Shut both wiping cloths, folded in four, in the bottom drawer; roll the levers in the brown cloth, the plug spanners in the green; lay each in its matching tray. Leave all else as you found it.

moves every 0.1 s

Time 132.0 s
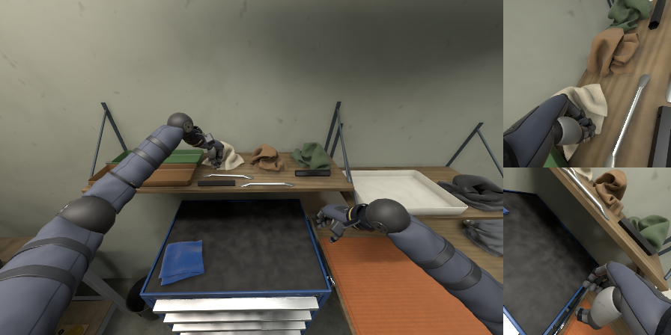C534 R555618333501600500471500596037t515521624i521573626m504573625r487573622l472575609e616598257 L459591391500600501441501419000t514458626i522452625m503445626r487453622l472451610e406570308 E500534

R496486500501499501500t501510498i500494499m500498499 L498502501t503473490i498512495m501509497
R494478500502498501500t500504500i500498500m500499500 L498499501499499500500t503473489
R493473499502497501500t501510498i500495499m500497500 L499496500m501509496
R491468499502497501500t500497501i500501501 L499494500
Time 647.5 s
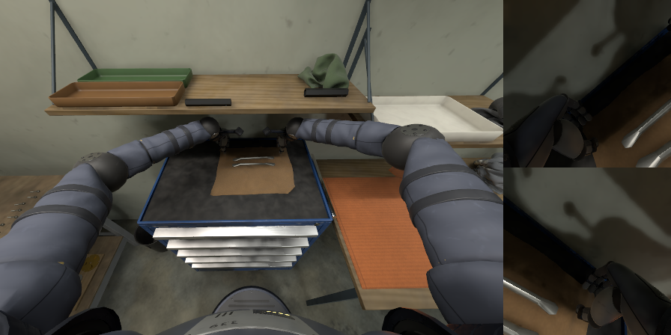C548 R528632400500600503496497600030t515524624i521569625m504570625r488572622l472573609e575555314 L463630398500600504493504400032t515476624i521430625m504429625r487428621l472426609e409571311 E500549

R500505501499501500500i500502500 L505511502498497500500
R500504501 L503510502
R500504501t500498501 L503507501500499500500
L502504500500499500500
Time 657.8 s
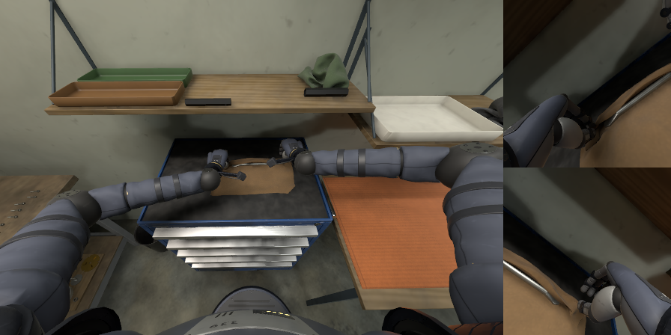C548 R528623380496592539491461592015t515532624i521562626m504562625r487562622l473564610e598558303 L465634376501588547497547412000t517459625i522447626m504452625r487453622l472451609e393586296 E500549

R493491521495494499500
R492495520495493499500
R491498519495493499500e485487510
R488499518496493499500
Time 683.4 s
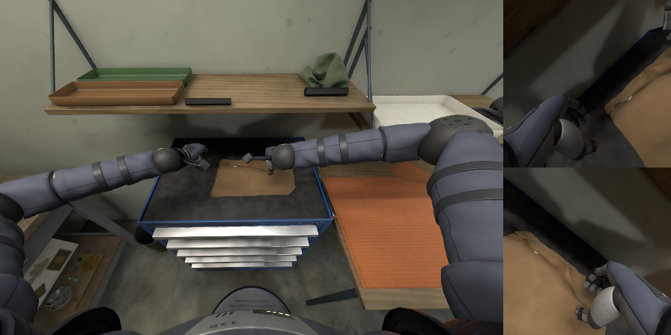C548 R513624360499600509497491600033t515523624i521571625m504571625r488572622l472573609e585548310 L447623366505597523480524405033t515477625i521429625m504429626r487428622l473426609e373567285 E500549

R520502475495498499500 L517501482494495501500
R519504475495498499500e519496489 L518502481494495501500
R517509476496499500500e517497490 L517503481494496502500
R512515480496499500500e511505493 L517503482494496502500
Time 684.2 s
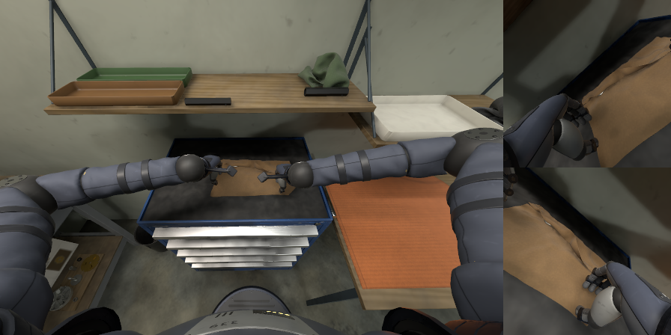C548 R522633347500600501494499600033t515522624i521571625m504571625r488572622l472573609e595551304 L461626350500600507492507401033t515477625i521429625m504429626r487428622l473426609e382570294 E500549

L513511485495498500500
L510514489495498501500
R500500500 L506516493496499501500
L502514497498499500500
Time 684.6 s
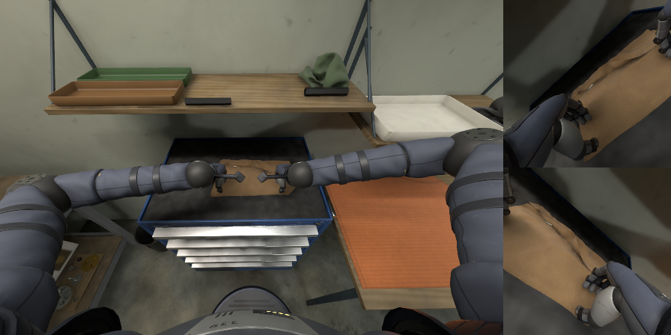C548 R522634347500600501494499600033t515522624i521571625m504571625r488572622l472573609e595551305 L465631345499600501494501400033t515477625i521429625m504429626r487428622l473426609e386573297 E500549

L500510499
hold
hold
hold
hold
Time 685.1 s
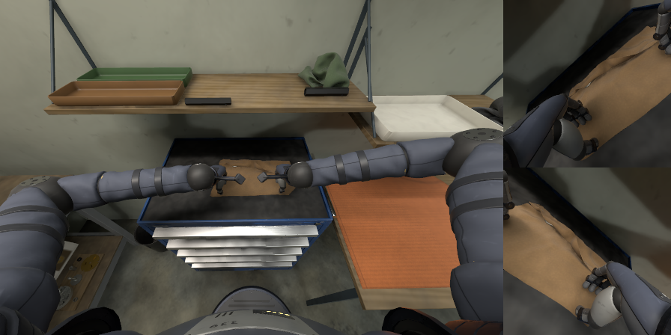C548 R522634347500600501494499600033t515522624i521571625m504571625r488572622l472573609e595551305 L465633345500600501495501400033t515477625i521429625m504429626r487428622l473426609e387574297 E500549

R500501500 L500501501
R500503501 L501502502
R500504501 L501503502
R501503501 L501503502501500499500
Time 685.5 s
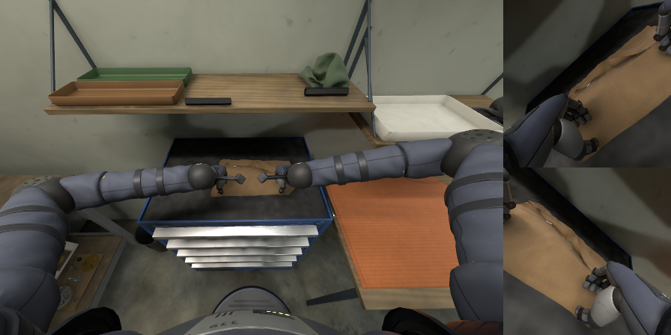C548 R522635347500600501494499600033t515522624i521571625m504571625r488572622l472573609e595552305 L465634346500600501495501400033t515477625i521429625m504429626r487428622l473426609e387575297 E500549

hold
hold
R500500499
hold
hold
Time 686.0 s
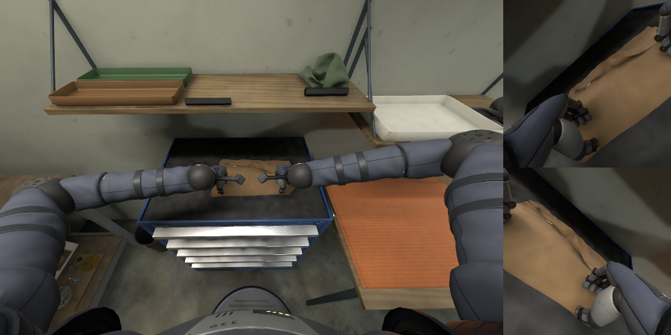C548 R522635347500600501494499600033t515522624i521571625m504571625r488572622l472573609e595552305 L466635346500600502495502400033t515477625i521429625m504429626r487428622l473426609e387575296 E500549

R500502500 L500502500
R500504500 L500504500
R499504500 L500504500
R500505500 L500504500
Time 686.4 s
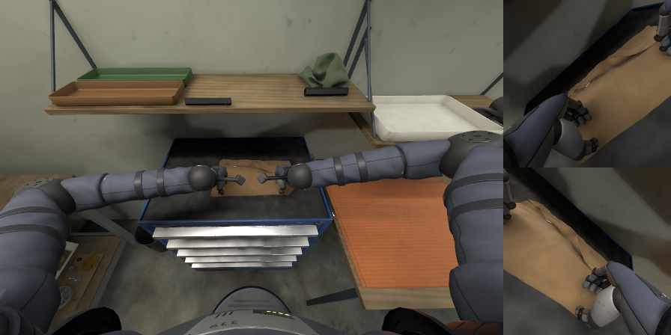C548 R522636347500600501494499600033t515522624i521571625m504571625r488572622l472573609e595552305 L466635346501600502495502400032t515477624i521429625m504429626r487428622l473426609e387576297 E500549

L500505500
R500504500t501500500i500501500r500497500l500498500 Lt501501500
Rt501505500i500499500m500499500r500495500l500495500
Rt501509499i500496500m500498500 Lt501502500
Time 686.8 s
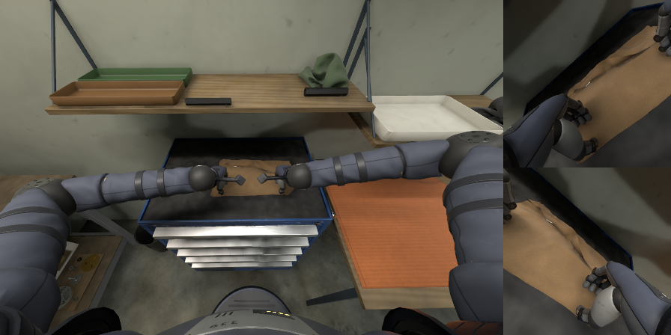C548 R522636348500600501494499600033t514523624i521571625m504571625r488569622l472571609e595553305 L466635347501600502495502400032t514477624i521429625m504429625r487428622l473426609e387576297 E500549

Lt502502500
Rt501507499i500496500m500497500r500498500l500498500
Rt500502500r500497500l500497500 Lm500499500
R501504500t500499501i500499500
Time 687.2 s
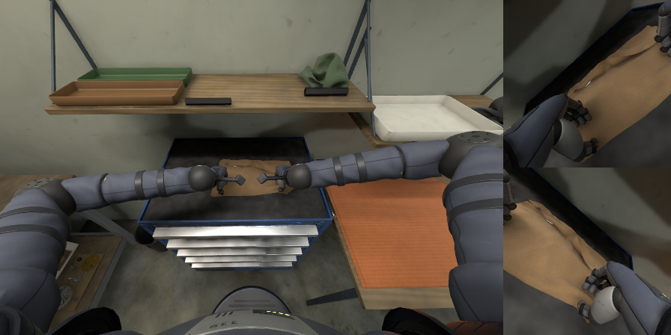C548 R522636348499600501494499600021t516532623i521567625m504568625r488565622l472567609e595553305 L466635347501600502495502400033t514477624i521429625m504430625r487428622l473426609e387576297 E500549

Rt500498501m500499500r500497500l500497500 Lt502501501
Rt500497501
Rr500498500 Lt502502501
L500505500499500501500
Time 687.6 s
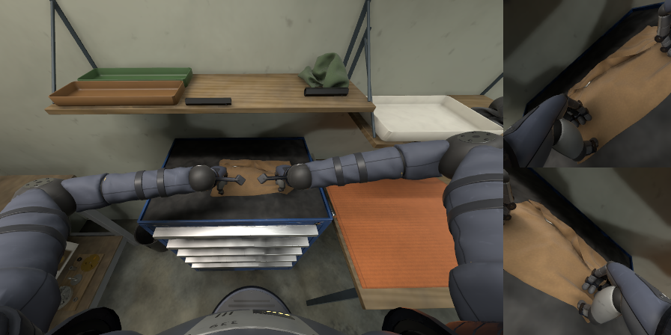C548 R522636348499600501494499600020t516532623i521566625m504567625r488562622l472565609e595553305 L466635347501600502495502400033t514477624i521429625m504429625r487428622l473426609e387576297 E500549

Rt499496501
R501505500 L500505500499500500500t502502501
hold
Rl500499500
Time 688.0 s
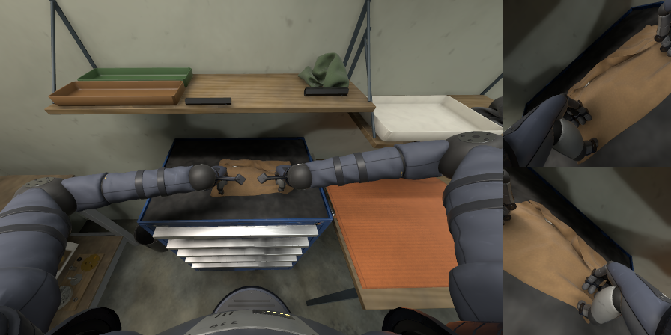C548 R522636348499600501494499600020t516531623i521566625m504567625r488562622l472564609e595553305 L466635347500600501494501400033t515477625i521429625m504429625r487428622l473426609e387576297 E500549

Lt503503501
R501504499
hold
L500505500
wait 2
R501505500 L500505500499500500500t503503500
L500505500498500500500
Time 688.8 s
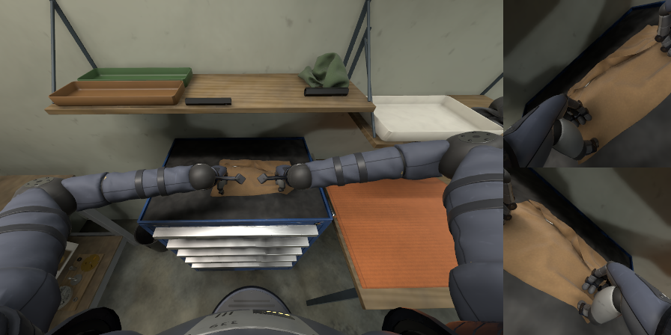C548 R522636348499600501494499600020t515531623i521566625m504567625r488562622l472563609e595553305 L466635347500600500494500400033t515477625i521429625m504429625r487428622l473426609e387575297 E500549

Rt500496501
hold
Lt500502500
hold
Li500499500
hold
Lt499501501i500498501m500499501
hold
Rt500498500m500499500 Lt499497499i500501500m500500501r500506500l500506500
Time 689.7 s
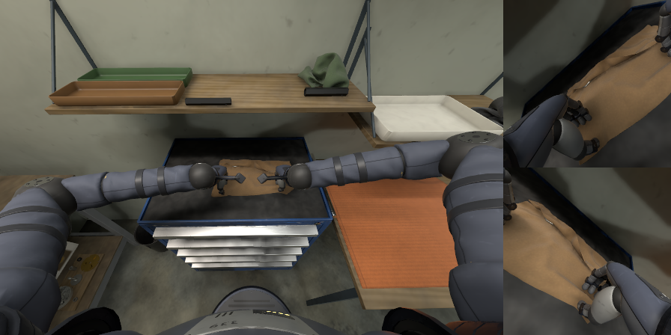C548 R522636348499600501494499600020t516531623i521566625m504567625r488562622l472563609e595553305 L466635347501600499494499400033t516478625i521430626m504429625r487428622l473427609e387575297 E500549

Rt500502500i500498500m500498500 L499505500499500501500t499491498i500504499m500503499r500507500l500507500
Rt500505499i500496500m500497500 Lt500488497i500506499m500504499r500506500
Rt500506499i500496499
Rt500505499i500496499m500498500r500499500l501499500 Lr500502500l500501500
